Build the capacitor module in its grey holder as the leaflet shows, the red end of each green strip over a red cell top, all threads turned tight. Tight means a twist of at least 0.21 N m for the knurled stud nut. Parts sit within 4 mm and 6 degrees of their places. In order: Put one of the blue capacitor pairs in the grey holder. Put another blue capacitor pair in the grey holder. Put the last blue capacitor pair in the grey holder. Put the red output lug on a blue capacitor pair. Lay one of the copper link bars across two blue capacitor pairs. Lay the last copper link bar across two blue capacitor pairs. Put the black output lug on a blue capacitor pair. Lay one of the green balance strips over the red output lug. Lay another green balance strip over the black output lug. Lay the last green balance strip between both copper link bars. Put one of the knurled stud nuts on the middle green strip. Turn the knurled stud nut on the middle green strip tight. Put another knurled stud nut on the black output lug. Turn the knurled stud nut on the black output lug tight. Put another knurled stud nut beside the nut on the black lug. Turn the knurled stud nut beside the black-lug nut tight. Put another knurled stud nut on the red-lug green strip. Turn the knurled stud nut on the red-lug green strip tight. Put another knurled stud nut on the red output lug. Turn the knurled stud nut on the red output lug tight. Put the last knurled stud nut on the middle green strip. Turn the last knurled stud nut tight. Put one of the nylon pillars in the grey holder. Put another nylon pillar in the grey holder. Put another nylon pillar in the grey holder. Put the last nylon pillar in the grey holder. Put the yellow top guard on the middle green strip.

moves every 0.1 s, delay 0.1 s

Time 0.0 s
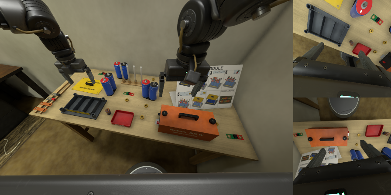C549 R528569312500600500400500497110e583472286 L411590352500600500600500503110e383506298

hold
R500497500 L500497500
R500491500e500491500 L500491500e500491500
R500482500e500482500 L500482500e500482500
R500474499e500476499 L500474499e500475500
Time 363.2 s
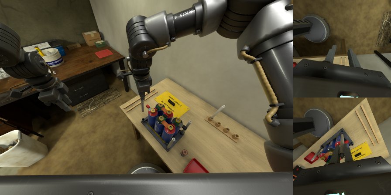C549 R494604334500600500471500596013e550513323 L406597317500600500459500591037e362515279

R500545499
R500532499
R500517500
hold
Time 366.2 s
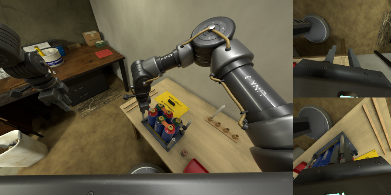C549 R493632334500600500471500596013e546530329 L406597317500600500459500591037e361515279

hold
R500500500
hold
R500500500500500500511
hold
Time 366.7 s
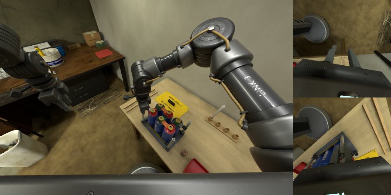C549 R494632333500600500471500596013e546531329 L406597317500600500459500591037e361515279

hold
hold
R500497500
R500485500
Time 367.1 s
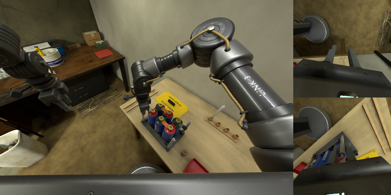C549 R494632333500600500471500596024e546530329 L406597317500600500459500591037e361515279

R502470500500501500500
R513460500500504500500e517468493
R528461500500507500500
R548473501500512500500
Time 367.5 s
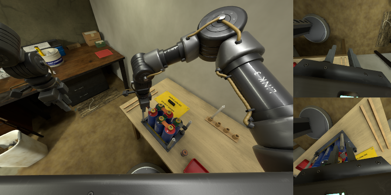C549 R497620334500600500474500597024e554519327 L406597317500600500459500591037e362514279

R561489502499516500500
R569499503499518500500
R570501503499518499500
R569501502500518499500e562498489
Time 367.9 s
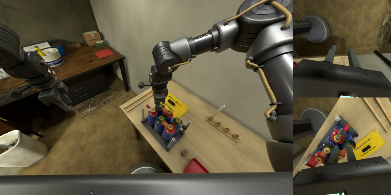C549 R520616335499600500496500600024e578518326 L406597317500600500459500591037e361514279

R568500501500519499500e562498484
R567499501500518500500e561500480
R570499501500518500500e562502475
R570500502500518499500e558504473
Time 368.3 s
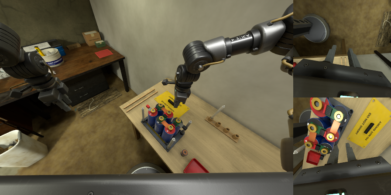C549 R548616336500600500521500598024e604518319 L406597317500600500459500591037e362514279

R570501502500518499500e554506470
R569500502500518499500e551506467
R567499502500518500500e547507465
R568499502500518500500e543509464
